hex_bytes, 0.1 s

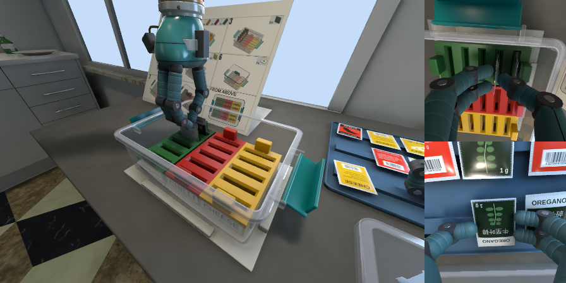R 336 201 116, 0 100 0, 82 0 -57, 40, tips 0 -29 129, 12 28 130, -12 29 130. L -46 131 260, -3 100 -6, 57 7 82, 5, tips 0 11 145, 12 -10 146, -12 -11 146. Base. Head 15 35. Camera 209, 0 58 82, 100 0 0

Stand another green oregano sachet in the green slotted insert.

7FD8027D3800800800CE38008008008007F57F48007F57F48037FF7C9800800800E9A8008008008007F0807800800800800800800800800
